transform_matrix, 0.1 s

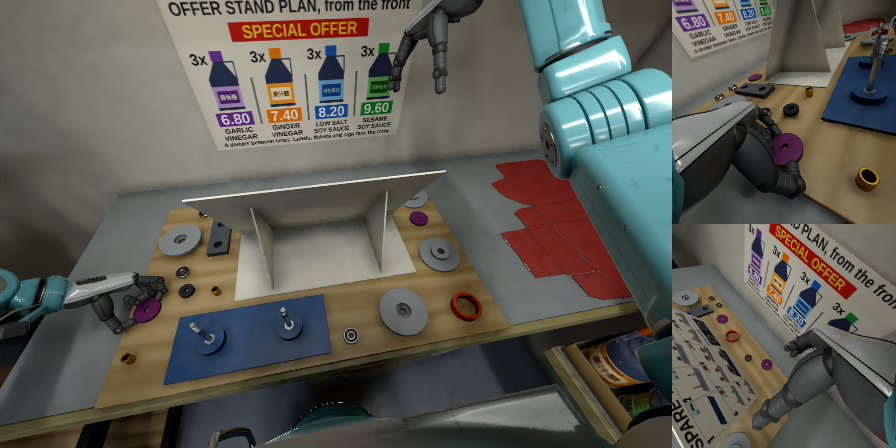R 578 -232 361, -33 15 -93, 90 34 -26, 96, tips 15 -12 123, 21 106 124, 4 106 125. L 394 348 9, -30 -36 -88, -77 64 0, 29, tips 17 -17 107, 17 -77 108, 6 -44 69. Base. Camera 129 -13 527, 65 -11 -75, -16 -99 0
right matrix: -0.273 0.905 -0.328 0.578 0.930 0.336 0.153 -0.232 0.248 -0.263 -0.932 0.361; gripper: 0.096; thumb: 0.015 -0.012 0.123; index: 0.021 0.106 0.124; middle: 0.004 0.106 0.125
left matrix: -0.563 -0.772 -0.296 0.394 -0.682 0.636 -0.362 0.348 0.467 -0.002 -0.884 0.009; gripper: 0.029; thumb: 0.017 -0.017 0.107; index: 0.017 -0.077 0.108; middle: 0.006 -0.044 0.069
base: 0.000 0.000 0.000

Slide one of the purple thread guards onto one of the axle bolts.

right matrix: -0.273 0.904 -0.328 0.579 0.930 0.336 0.153 -0.232 0.248 -0.263 -0.932 0.361
left matrix: -0.563 -0.771 -0.297 0.393 -0.681 0.637 -0.362 0.347 0.469 -0.002 -0.883 0.012; gripper: 0.014; thumb: 0.016 -0.026 0.106; index: 0.017 -0.068 0.105; middle: 0.006 -0.044 0.067
